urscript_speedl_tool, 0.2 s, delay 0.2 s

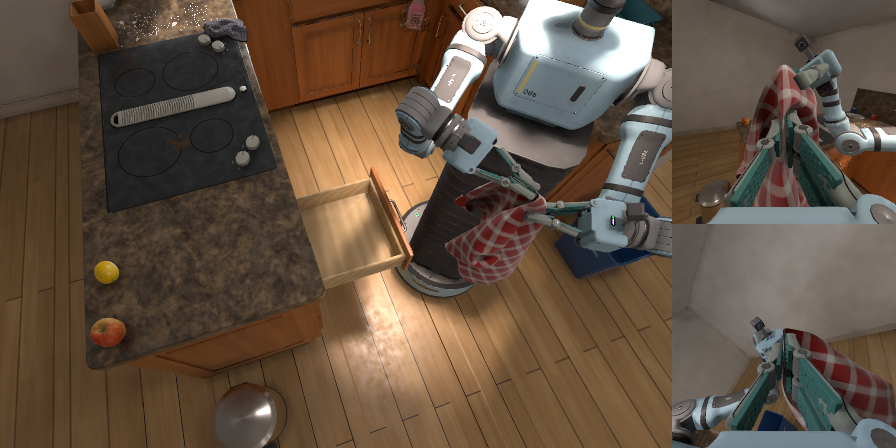R 326 536 333, 79 17 -59, -55 63 -55, 2. L 359 590 312, -98 0 21, 21 -13 97, 4. Camera 1970, 0 90 44, 100 0 0

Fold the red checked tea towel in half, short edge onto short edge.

speedl(in_tool([0.000, 0.000, 0.000, 0.00, 0.00, 0.00]), a=5) # right
rq_move(255) # right
speedl(in_tool([0.000, 0.000, 0.000, 0.00, 0.00, 0.00]), a=5) # left
rq_move(255) # left
